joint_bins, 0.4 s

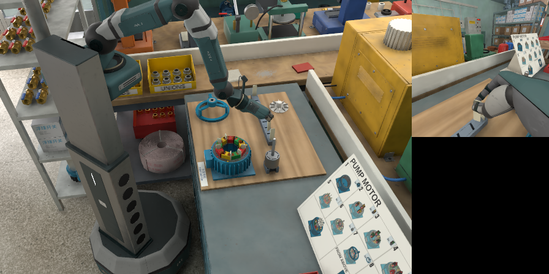R joints 62 61 105 -38 55, 384 -534 146, 64 -15 -76, -22 -97 1, 0, tips 15 41 124, 16 55 125, 7 44 63. Torso joints 859. Base. Camera -682 -1039 1113, 58 45 -68, 59 -81 -4

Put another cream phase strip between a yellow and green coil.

153 96 183 100 141 0 128 128 128 128 128 128 128 128 128 128 128 128 128
